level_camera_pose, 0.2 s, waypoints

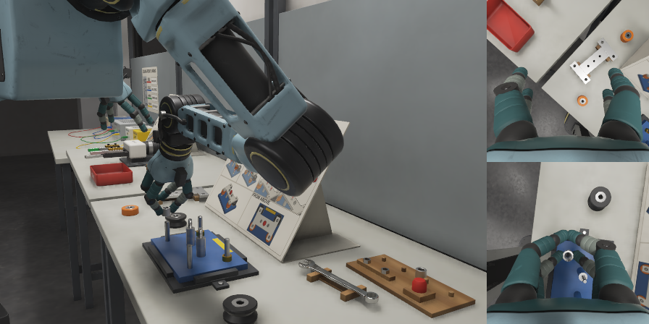R -167 253 865, -28 86 42, 84 0 55, 0, tips 19 -6 130, 19 6 130, -19 14 131, -19 -14 131. L -324 124 1202, 18 88 44, 93 0 -38, 112, tips 19 66 131, 19 -66 131, -19 -66 131, -19 66 131. Base. Camera 353, 0 19 98, 100 0 0
R458563466472586542584500555000t500500500i500500500m500500500r500500500 L419531550518588544593500462112t500500500i500500500m500500500r500500500 B500500500

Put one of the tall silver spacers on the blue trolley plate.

R458564466472586542584500555000t500507496i500488494m500484493r500516494
